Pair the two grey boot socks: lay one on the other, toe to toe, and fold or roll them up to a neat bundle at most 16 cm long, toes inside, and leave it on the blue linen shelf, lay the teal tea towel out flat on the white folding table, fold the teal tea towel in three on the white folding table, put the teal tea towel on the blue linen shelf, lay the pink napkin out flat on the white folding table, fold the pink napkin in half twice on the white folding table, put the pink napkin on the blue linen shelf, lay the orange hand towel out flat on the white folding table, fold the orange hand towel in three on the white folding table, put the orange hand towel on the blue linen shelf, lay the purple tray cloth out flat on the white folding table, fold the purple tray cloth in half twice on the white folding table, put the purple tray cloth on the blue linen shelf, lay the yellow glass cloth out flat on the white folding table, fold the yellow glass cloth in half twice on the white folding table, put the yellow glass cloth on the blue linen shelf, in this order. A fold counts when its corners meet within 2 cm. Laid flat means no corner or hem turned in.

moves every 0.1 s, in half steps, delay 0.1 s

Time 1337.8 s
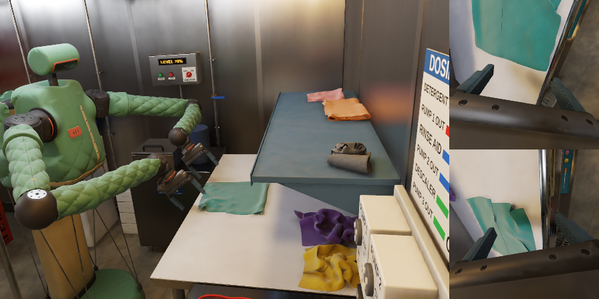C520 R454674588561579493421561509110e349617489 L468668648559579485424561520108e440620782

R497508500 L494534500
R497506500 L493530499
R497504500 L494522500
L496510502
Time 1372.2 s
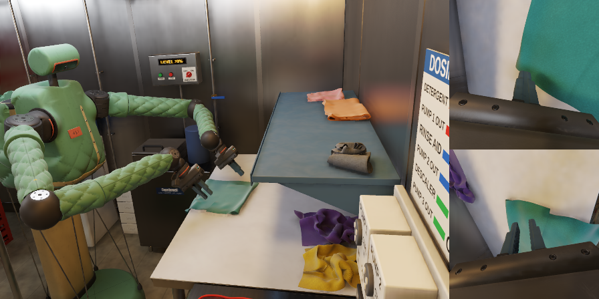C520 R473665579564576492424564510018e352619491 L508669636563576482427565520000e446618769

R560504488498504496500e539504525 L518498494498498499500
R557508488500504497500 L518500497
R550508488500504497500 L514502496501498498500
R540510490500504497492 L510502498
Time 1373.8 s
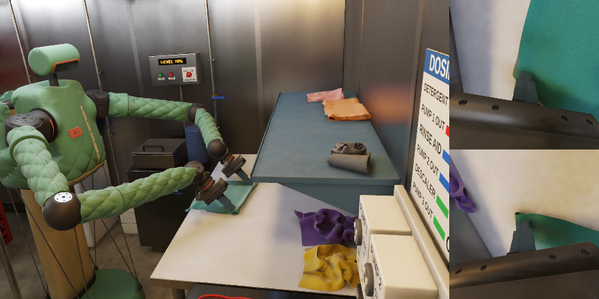C520 R495679575566574488427567514000e362626500 L515678634564575483427566519000e447622764

hold
hold
L500498500
R499498502
R499500502 L497500500
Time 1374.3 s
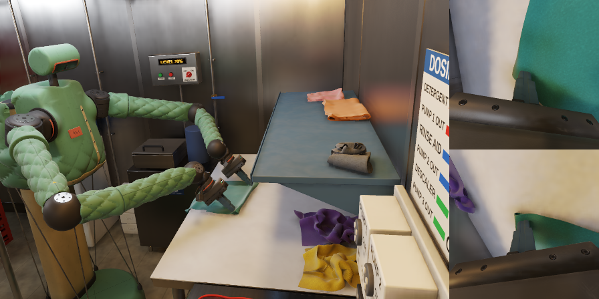C520 R495679575566574488427567514000e362626500 L515679633564575483427566519000e447623764

R497502500 L497500500
L497500500
R497500500 L497500500
R499500502 L497502500
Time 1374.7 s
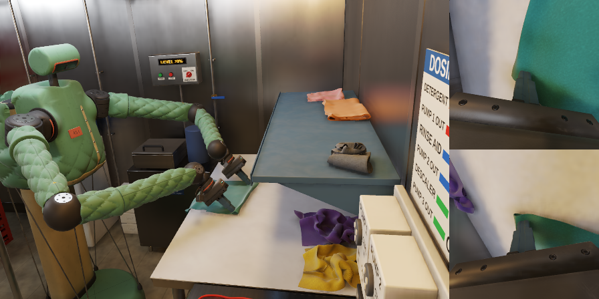C520 R495680575566574488427567514000e362626500 L515679633564575483427566519000e447623764

R499502502
L499500502
R500500500 L499502502
R504500498
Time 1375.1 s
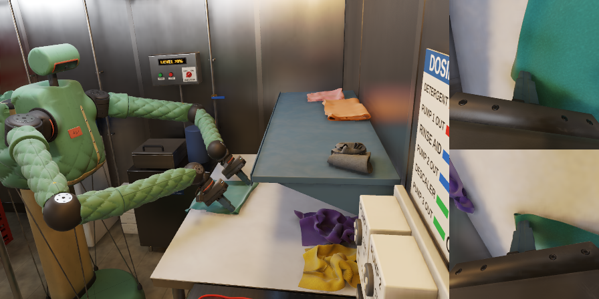C520 R495680575566574488427567514000e362626500 L515680633564575483427566519000e447623764

R507502498 L500500500
R508502497
R511500496 L503502500
R514500496 L504500501
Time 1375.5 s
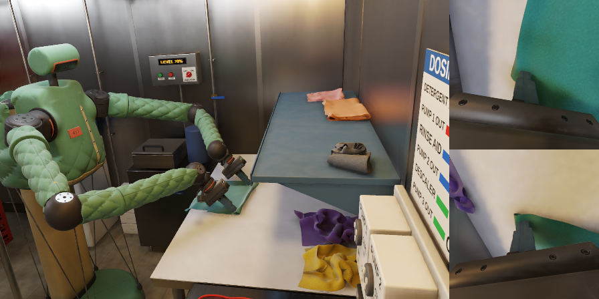C520 R496680574566574488427567514000e363626500 L515680633564575483427566519000e447623764

R514500496 L504500501
R515500497
R515500497 L503500500
R515500497 L504500501
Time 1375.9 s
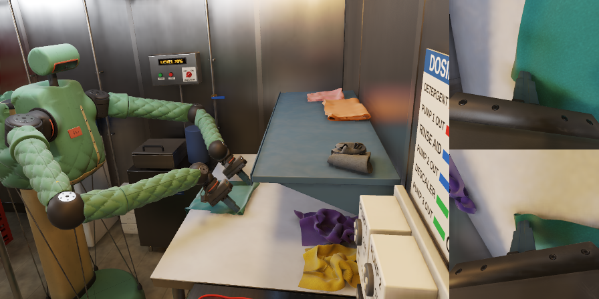C520 R500680573566574487427567514000e365626502 L516680633564575483427566519000e447623764

R517500496 L504500501
R517500496 L504500501
R517498496 L504500501
R515500497 L504500501
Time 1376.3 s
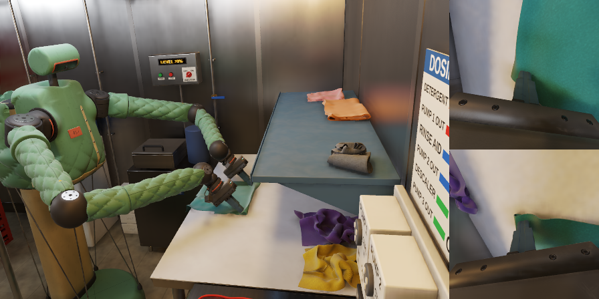C520 R503680573566574488427567514000e366626503 L517680633564575483427566519000e447623763

R514500496
R511498496 L502500501
R510498498 L503500500
R508500499
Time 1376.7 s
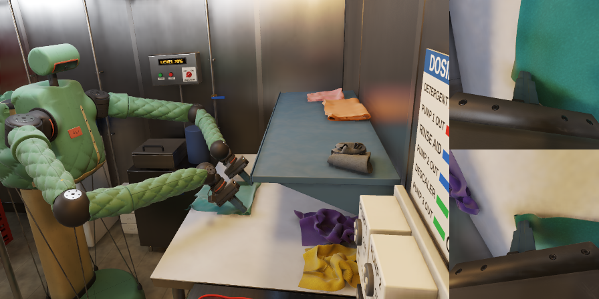C520 R507680572566574488427567514000e368626504 L518680633564575483427566519000e447623763

R506500500
hold
hold
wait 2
R499492502 L499494502
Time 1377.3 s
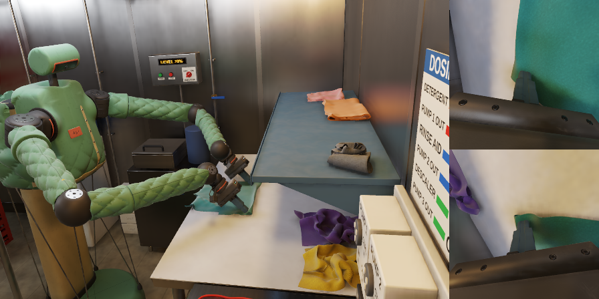C520 R508680572566574488427567514000e369626505 L518680633564575483427566519000e447623763

R499484502 L499486502
R497476500 L499476502
R494470500500500500514 L499466502500498500514
R490466502500500500506 L492464503499498502506
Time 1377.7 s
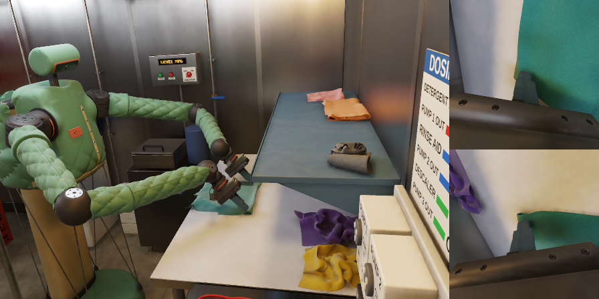C520 R508677572566574488427567514000e369625505 L518677633564575484427566519000e447622763

R485466505500500500510 L486464504499500502510
R475466508 L478466507
R465466510499498502512 L468466507502500501516
R453466512500498503500 L458466509
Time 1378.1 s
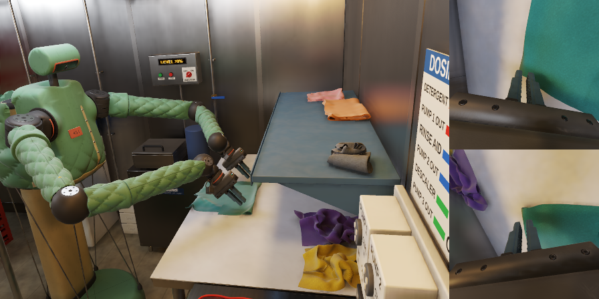C520 R504670573566574488427567513019e368622503 L515670634563576483427565519019e447620765

R446464514500498503511 L450464512500500503511e499486510
R440468515500498503500 L446466517
R437468515500498503510 L445466519500500503511
R437470515 L442472519
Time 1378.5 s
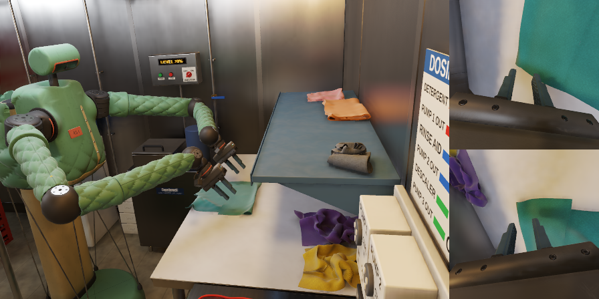C520 R492663576565575489426566512040e363619498 L505663637562577484426564519040e446616770

R440472515500498503509e483488486 L443476520500500503508
R443480514 L446484517
R446486511502498501508 L447490516502500501508
R446498511 L446498517
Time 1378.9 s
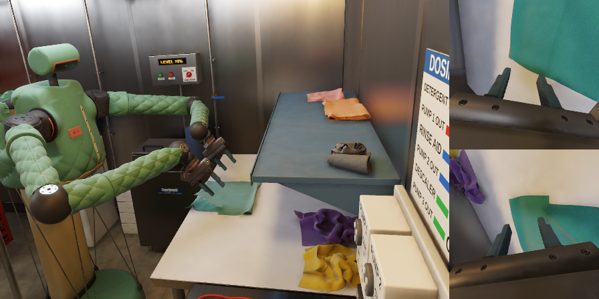C520 R479659579564576490425565511057e358616494 L493659641561578483425563519057e445615775

R446506514500498500509 L445504516500500500509e494504513
R442514516 L442512519498500499500
R438518518500498500509 L441516523500500497509
R438522518e478512492 L439524522500500497500
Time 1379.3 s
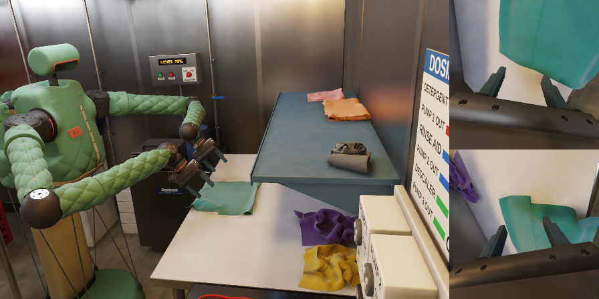C520 R468661582564576491425565511075e352618491 L481661645561577483425564519075e442615779

R437526515499498502507 L438528518500500497507
R441526513 L442528516500500497500
R441526513502498501505 L445530516500500497505
R448522511 L450528515
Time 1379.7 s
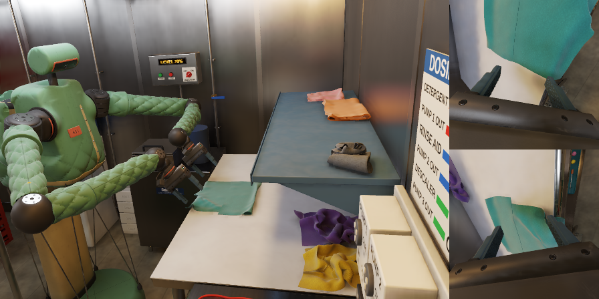C520 R454667585564576491424564509088e346620488 L468667649563576483427565519088e439619783

R454522511500498500500 L460522513498500499500
R468518510 L471514509498500499500
R478510507 L481508507
R489504504
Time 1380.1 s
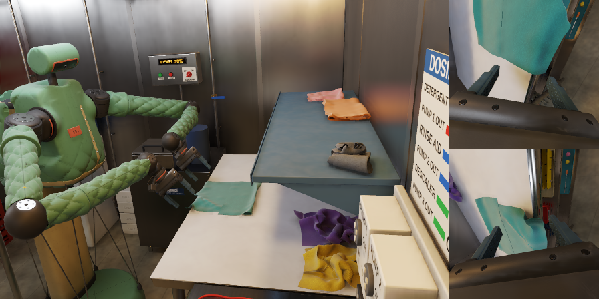C520 R446671587564576492424565509088e341624487 L460672651564575482428566518088e437624786

R496500502500500500505 L496500502501500498505
hold
L497498500500500500500
R497498500500500500497 L497498500500500500497
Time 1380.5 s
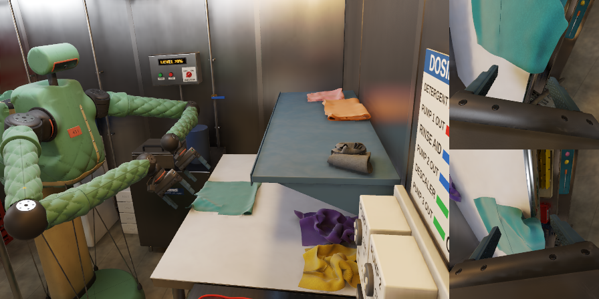C520 R446672587564576492424564509093e341624487 L460672651565574483428567519093e437624786

hold
hold
hold
R500502503 L497500500498500499500
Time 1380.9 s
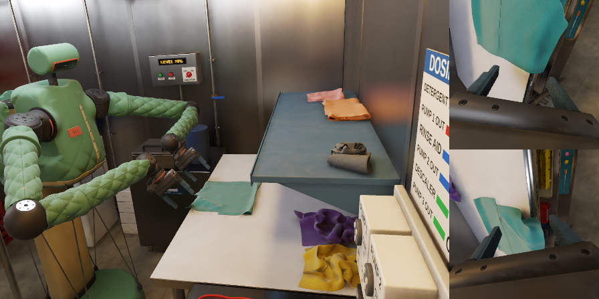C520 R445672587564577492424564509090e341624487 L460672651564574483428567519090e437624786

R501510508500500497500 L497506500498500496500
R500518516500500494500 L496516502498500493500e500508497
R502524520498500493500e515520513 L493522502498500493500
R500526521499500492500 L495524503498500490500
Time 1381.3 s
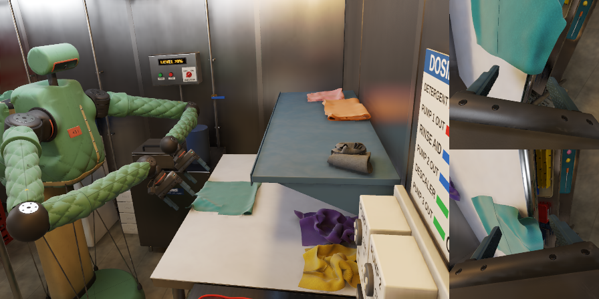C520 R446675589566575492426566509090e341626488 L459675652567572482430569518090e436625786

R500528521499500492500 L495524503498500490500
R499526517499500492500 L495520503498502490500
R501516511499500492500 L497514500498502490500
R505510504498500493500 L503508497498500493500
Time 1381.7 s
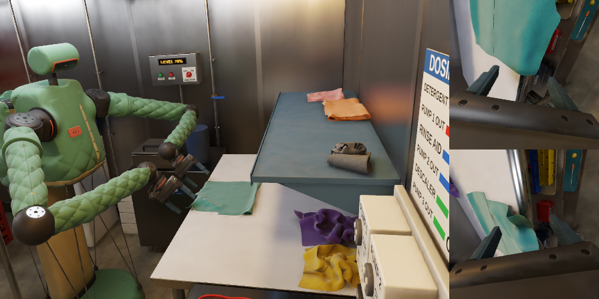C520 R446681593570571492430571508090e343632490 L459680652572567480435574517090e435629787

R513506498500500494500 L511502493498500493500
R525504492500500494500 L522502490
R530504489 L529502491498500496500
R528502489498500496500 L526500494498500496500
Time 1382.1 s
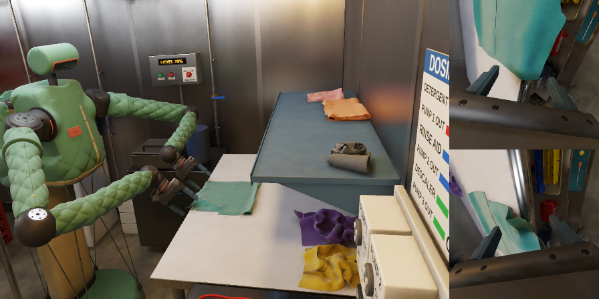C520 R451683592573568491433574508090e343634491 L463682650574564480438577516090e435631786

R518498494500498494495 L517498496498500496495
R505492497 L507492498500500494500
R497488500500500497488 L498486499500500494486
R493482502500500494500 L492482501
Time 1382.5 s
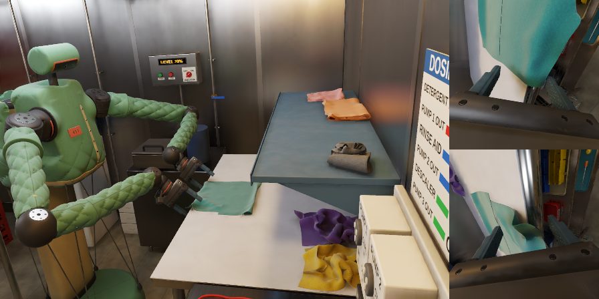C520 R454683591575566492435575507075e343634492 L466681650577561479441579516074e435631785

R494478500500500494487 L492478501498500496488
R494478500e507490498 L493478502
R494478500498500499490 L493480502500500497490e507492495
R492480501 L492486503
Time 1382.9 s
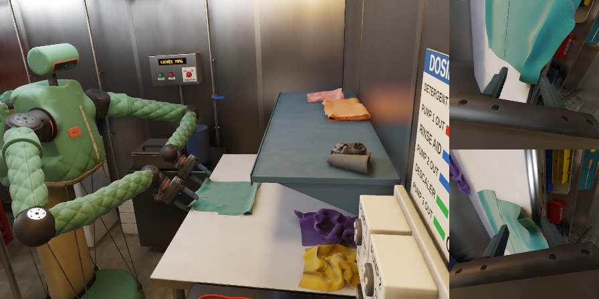C520 R453679591577564491437577507050e343633491 L465678650578559479443581515051e435630786

R492484501500500500490 L490490502500500500490
R492488501 L490494502
R494490500501500498493 L493494502500500500493
L493498502
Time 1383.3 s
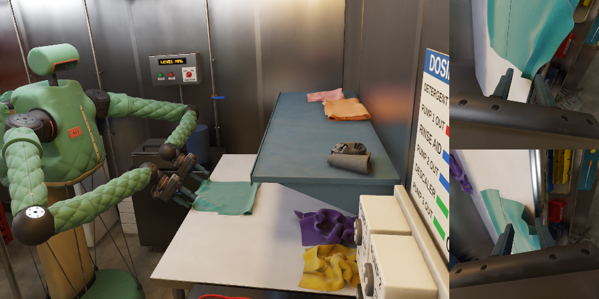C520 R452676591577563491437577507033e343631490 L463676650578559479443581515033e435629786

R497498500500500500494 L493502502500500500494
R497502500 L493504502
R497506500500500500493 L493504502500500500493
R497506500 L493506502
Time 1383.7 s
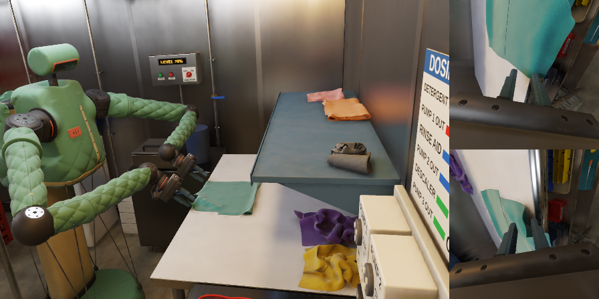C520 R452677591577563491437577507020e343632490 L462677651578559479443581515020e435630786

R498506499500500500489 L493508502500500500489
R496506499 L493508502
R492508501500500500495e504498501 L490506502500500500492
R490506505e523462498 L489506501
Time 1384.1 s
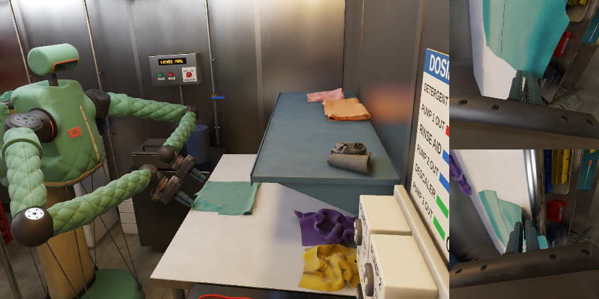C520 R451679591577563491437577507002e342633490 L461679651578559479443581515000e434631786

R490506502e535428496 L492504501
Re528442498 L494502500
hold
hold
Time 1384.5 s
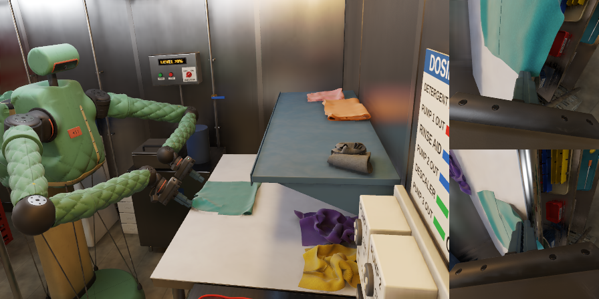C520 R450680591577563491438578507002e346622489 L460680651578559479443581515000e434632786

hold
hold
R498496499500500500514 L499494502
R500492500499502502522 L500490503
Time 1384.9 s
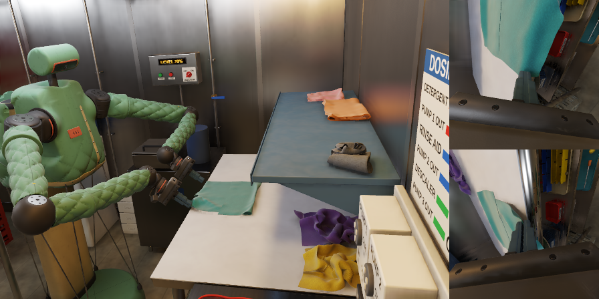C520 R450679591577563491438578507002e346622489 L460680651578559479443581515000e434632786

R502486501 L500484500500500503500
R505480504502500501517 L497482500500500506500
R504482501 L497484500502500507500
R503484500500500500513 L499486502503500505500
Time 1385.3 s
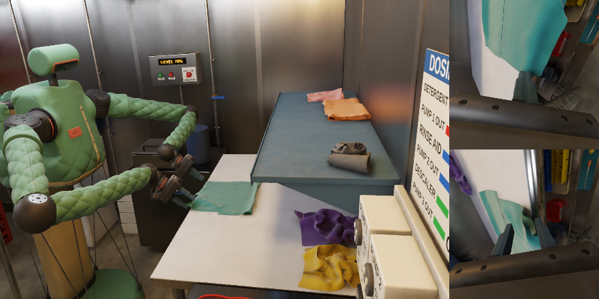C520 R451677591577564491437577507040e347621489 L460678651576561479441579515000e435631786

L505488497502500507500
R499498502500500500512 L512492495502500507500
R497502500500498503500 L521494491502498507500e512486486
R497502500500498503505 L526496488503498508500
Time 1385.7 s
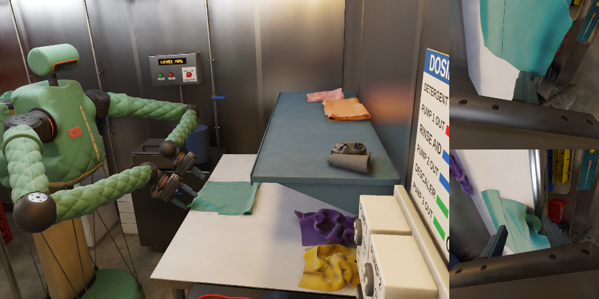C520 R452676591576564491437577507065e347620489 L462676650573566480437576517000e436628786

R497502500 L522496490502500507500
R494506500500498500500 L514498493500500506500
R490508497500496500500 L505500497500500503500
R484510494 L498504499
